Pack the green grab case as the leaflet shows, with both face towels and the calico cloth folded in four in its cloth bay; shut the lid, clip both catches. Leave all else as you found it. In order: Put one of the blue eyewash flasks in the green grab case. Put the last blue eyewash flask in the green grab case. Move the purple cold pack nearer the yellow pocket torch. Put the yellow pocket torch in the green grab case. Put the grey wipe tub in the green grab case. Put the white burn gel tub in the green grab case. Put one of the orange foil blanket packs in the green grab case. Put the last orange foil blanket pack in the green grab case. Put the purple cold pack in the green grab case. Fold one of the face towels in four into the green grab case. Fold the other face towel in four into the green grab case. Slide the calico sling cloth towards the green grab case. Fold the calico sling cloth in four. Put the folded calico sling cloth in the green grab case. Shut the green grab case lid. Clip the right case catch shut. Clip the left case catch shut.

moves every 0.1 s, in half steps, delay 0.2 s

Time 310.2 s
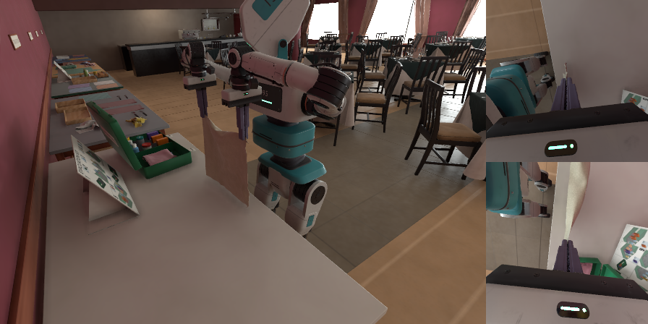C528 R454591526501600501418501443003e434540596 L498591463500600501417500444003e552537412

hold
hold
hold
hold
hold
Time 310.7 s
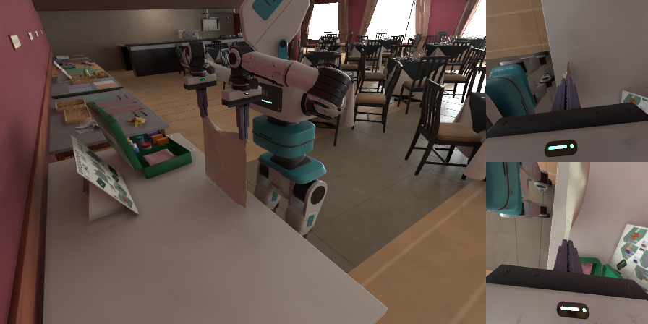C528 R454591526501600501418501443003e434540596 L498591463500600501418500443003e552537412

hold
hold
hold
hold
hold
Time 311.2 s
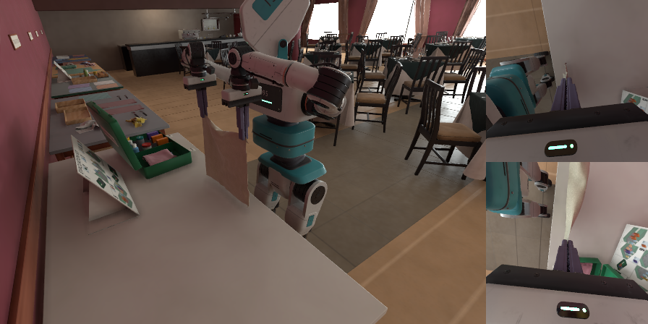C528 R454591526501600501418501443003e434540596 L498591463500600501418500443003e552537412

hold
hold
hold
hold
hold
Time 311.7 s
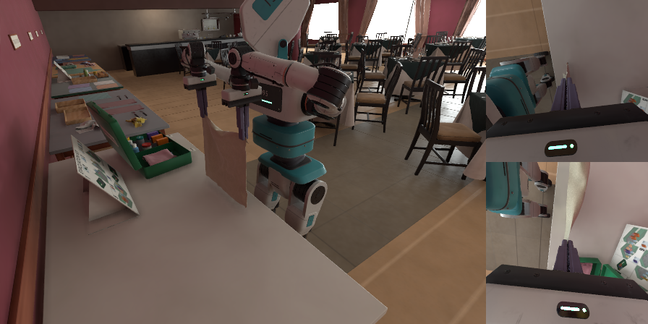C528 R454591526501600501418501443003e434540596 L498591463500600501418500443003e552537412

hold
hold
hold
hold
hold
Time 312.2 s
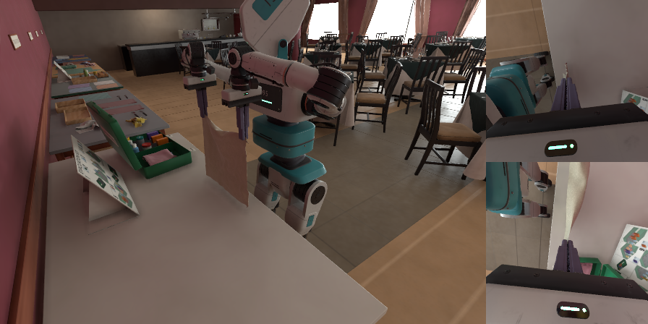C528 R454591526501600501418501443003e434540596 L498591463500600501418500443003e552537412

hold
hold
hold
hold
R495512495498500500500 L495510495
R485526489 L485522489
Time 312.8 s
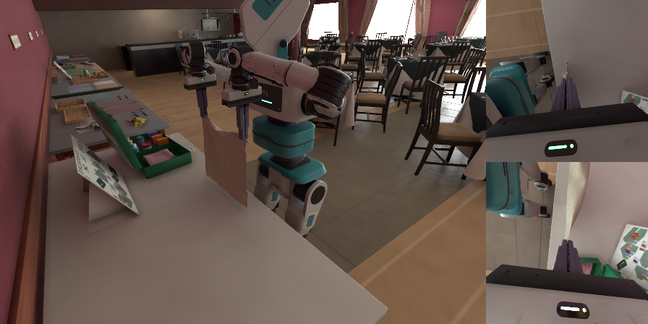C528 R454591526501600501418501443003e434540596 L498591463500600501418500443003e552537412

R476538483 L476536483
R470546478 L468544478498500500500e487514499
R466546475 L466546477
R464544477 L464544475
R464542475 L463542473
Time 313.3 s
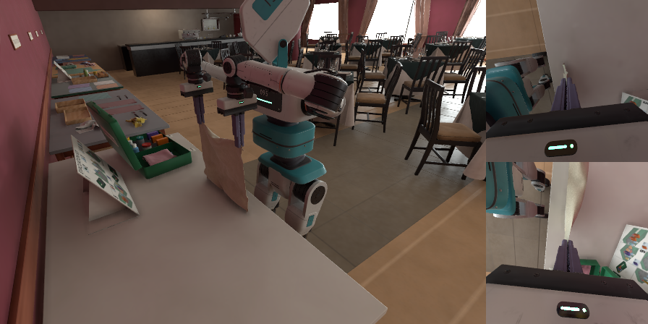C528 R450599522501600500417501444003e432544594 L493599459501600500418501443003e550541411

R461540474e495510485 L461540474
R461538472 L461540472
R458538470498500502500 L461538472
R458540470 L459538472
R459538472 L458538470
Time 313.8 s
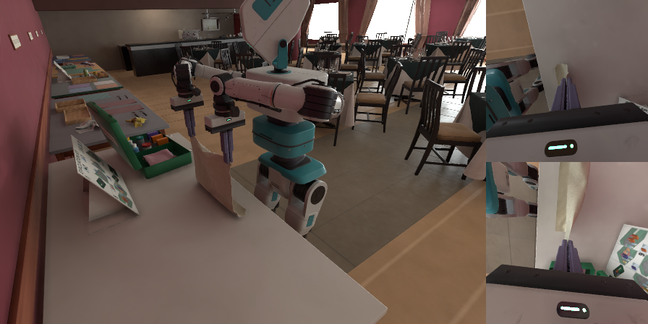C528 R439610515501600500417501443003e430549590 L483610452501600500418500443003e545547411

R459536472 L459538472
R461538472 L459538472
R461538472 L461538472
R459538472 L460538470
R458538470 L459538472
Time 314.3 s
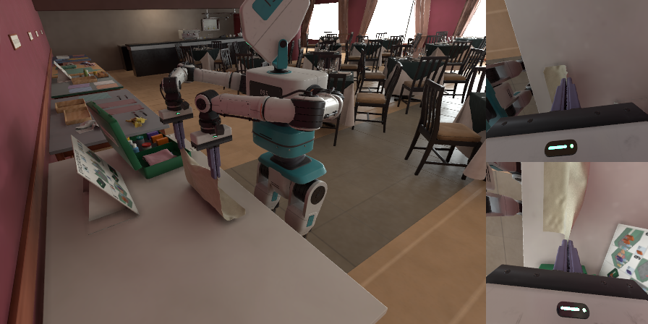C528 R428621508500600500417500444003e428554583 L472621444501600500418500443003e539553412

R460538470e498514472 L459538472
R461538472e499512469 L459538472
R459538472e500514465 L458538470
R459538472 L461538472
R461536472 L461536474
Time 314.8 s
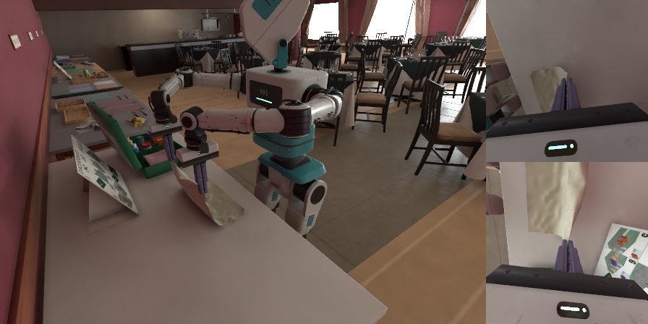C528 R417632500500600500418500443003e427559574 L460631437501600500418500443003e532559415

R468530478 L468530478
R476520485 L476520483
R488510492 L488510490
R497502497
hold
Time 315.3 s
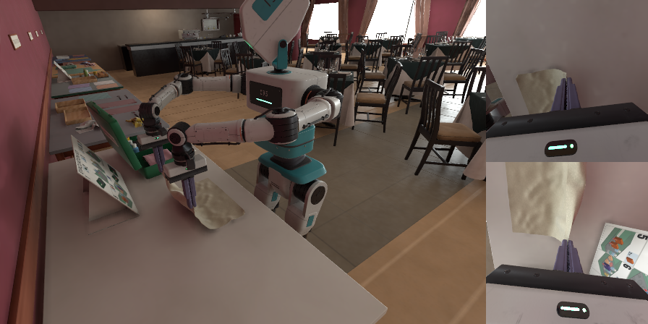C528 R408640494500600500417500444003e428564565 L451640430500600500418500443003e525565420

hold
hold
hold
R508502508 L508502508
R520506518500498500500 L520506516e516494488
R532510526 L532510526502500500500e523496483
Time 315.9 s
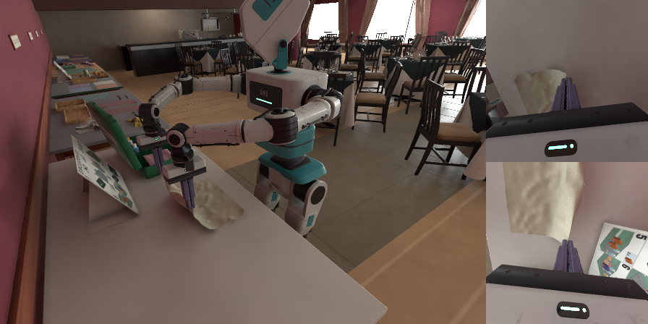C528 R407641493500600500417500444003e428564565 L451640430500600500418500443003e525565420

R540514532 L540514532e525496482
R542516534 L543518535e527500482
R542518534 L542518534
R544520533 L542520534
R542524534 L544524533
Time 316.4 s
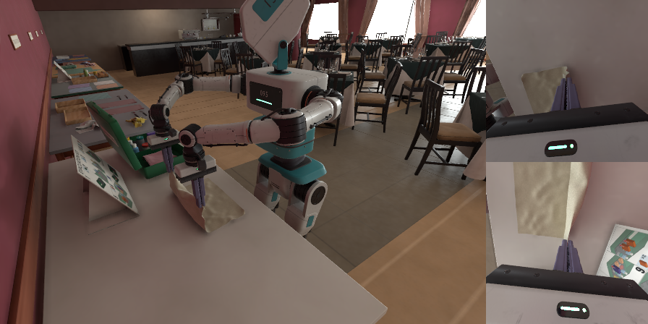C528 R416644500499600499418499443003e427564574 L459644437500600500418500443003e531564415

R540524534 L542524534
R542526534e501502524 L542526532
R542528532 L540528532
R538528530 L540530530
R535534529 L535534529
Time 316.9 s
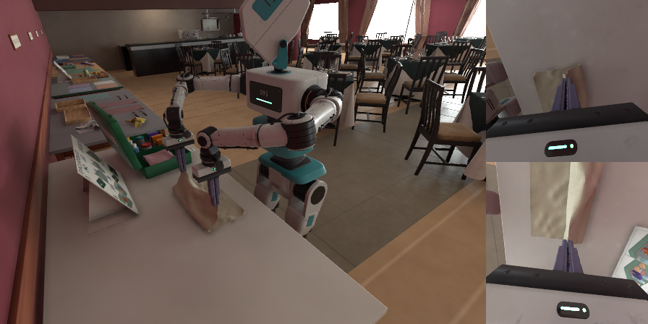C528 R428650509500600500418499443003e427566583 L471650446500600500418500443003e536566412

R534536525 L532536526
R532538524 L530538524
R530542522 L530542522
R527548521 L527546521
R525548519 L525548519
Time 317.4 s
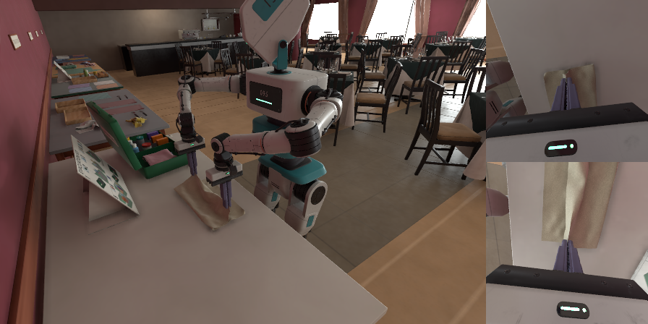C528 R437659517500600500418499443003e427570588 L481659454500600500418500443003e539571410

R518540514 L520542514
R512530510 L512530510e498510502
R505516505 L505516505
hold
R500500500
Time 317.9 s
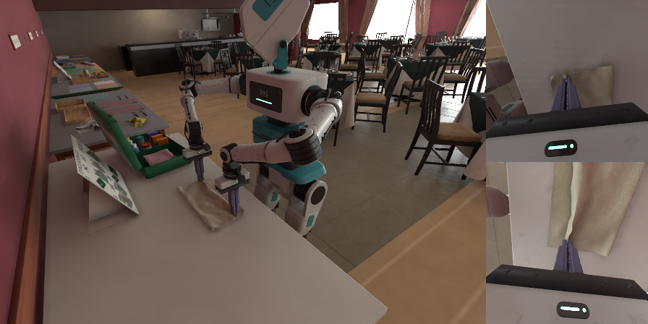C528 R443671521500600500418500443003e428575589 L487671458500600501418500443003e539576411

hold
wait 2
R502500502500500500510 L502500502500500500510
R505500505500500500515 L505500503500500500515
R510500506 L508500506
R510500508500500500527 L510500506500500500522
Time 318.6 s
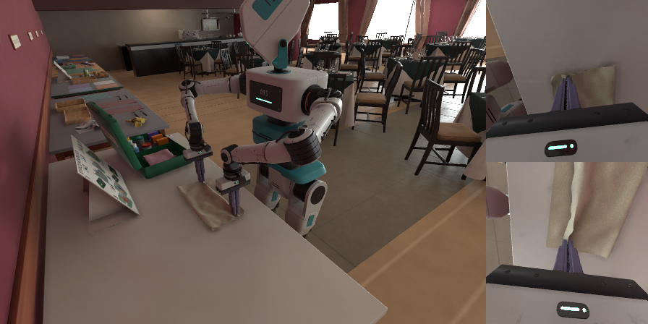C528 R443671521500600500418500443003e428575589 L487671458500600501418500443003e539576411

R510500508 L510500506
R512500508500500500511 L510500508500500500512
R512500508 L510500508
R510500508500500500508 L512498506500500500508
R510494506 L512494506
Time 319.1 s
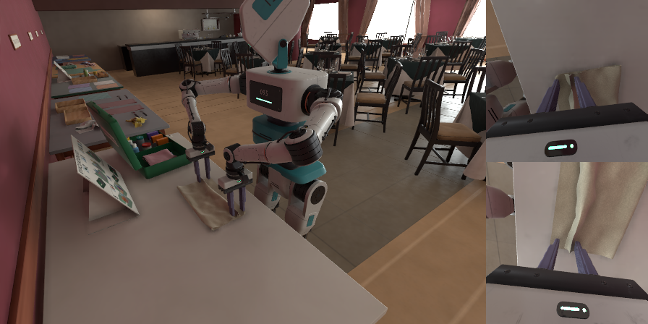C528 R446671523500600500418500443041e428575591 L489671460500600501418500443041e539576411

R510484506502500500503 L510486506500500500503
R508468506 L507470505
R507458505 L505456505
R507452505 L505452505
R507452503500500500504e500472508 L507454505500500498503
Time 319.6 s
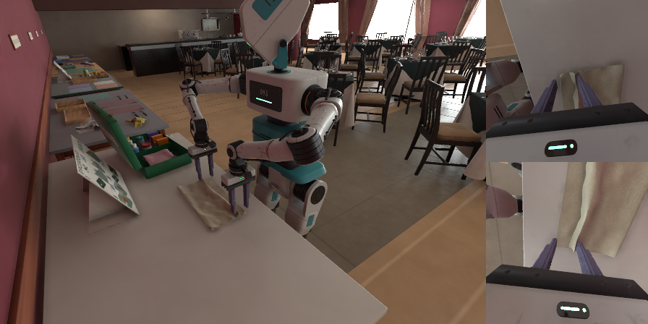C528 R449668525500600500418500443052e428574592 L492668461500600501418500443052e541575410

R505464503 L505462503
R503476503 L502474502
R500488502 L500488502
R500496500
L500500500
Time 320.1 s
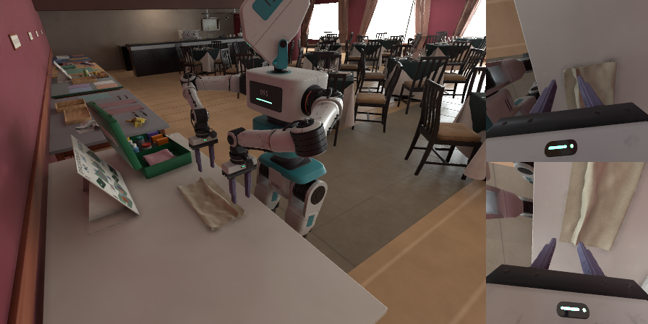C528 R450657526500600500418500443056e429568595 L493657462500600500418500443055e542569409

hold
R500502498500500500491 L500502498500500500492
R495506495 L495506495
R488512490500500500475 L490512490500500500475
R482518486 L482518486
R480522482500500500484 L478522482500500502462
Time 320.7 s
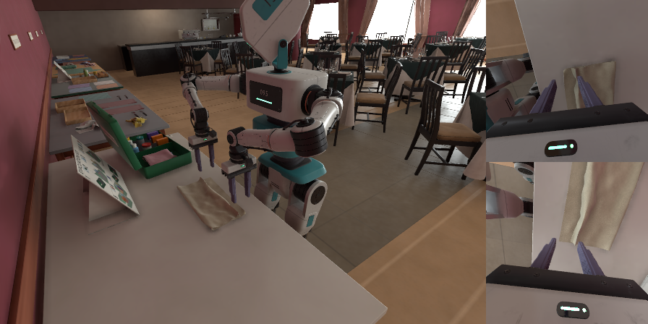C528 R450657526500600500418500443054e429569594 L493657462500600500418501443055e542569409

R480526482 L480526484
R482528484 L482528486e493506504
R488530490 L488530490
R495532495 L495532495
R500534498 L500534498
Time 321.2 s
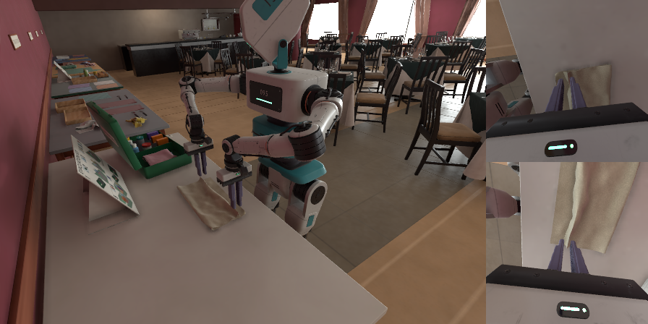C528 R445663521500600500418500443016e428571590 L488663458500600501418500443017e541572409

R500534500 L500534500
R500526500 L500526500
R500518500 L500518500
L500508500
R500502500 L500502500500500500497
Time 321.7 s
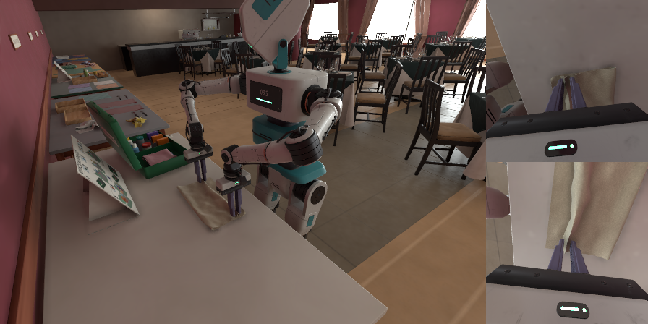C528 R444672521500600500418500443016e428576588 L487672457500600501418500443017e539576410

R500500500500500500497
hold
hold
hold
hold
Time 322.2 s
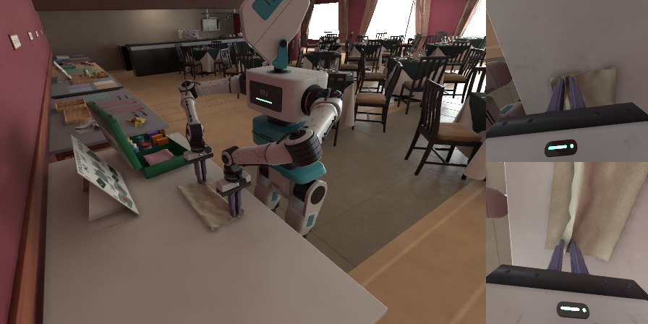C528 R444673521500600500418500443014e428576588 L487673457500600501418500443014e539577411

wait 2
R500502500 L500502500
R500504500
R500506500
R500506500 L500502500
hold
R502506502500500500507 L500502502500500500506
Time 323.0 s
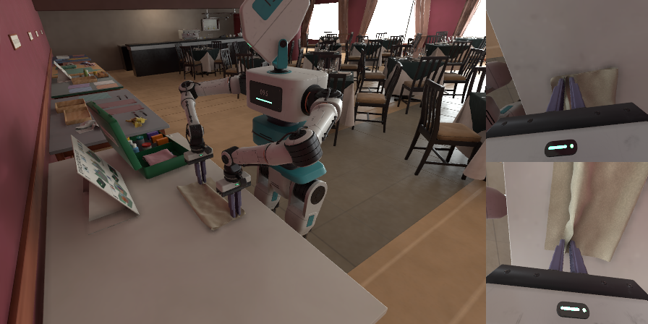C528 R444674520500600500418500443013e428577588 L487673457500600501418500443014e539577411

R505506503 L503502503
R507504505500500498513 L505502503500500500512
R508504506 L507502503
R506504507500500500506 L507502505500500498515
R508506506 L507502505
R508506506500500500506 L505502505500500500506
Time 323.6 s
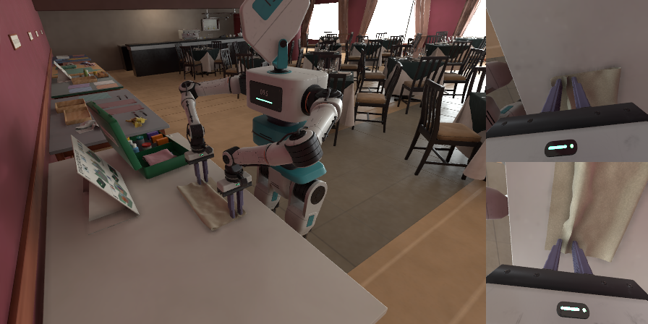C528 R445674521500600500418500443026e428577588 L488673458500600501418500443026e540577411

R508504508 L505502503
R508504506502500498507 L505502503500500500506
R508506506 L507502505
R508506506500500500506 L507504505500500500506
R508504508 L507504505
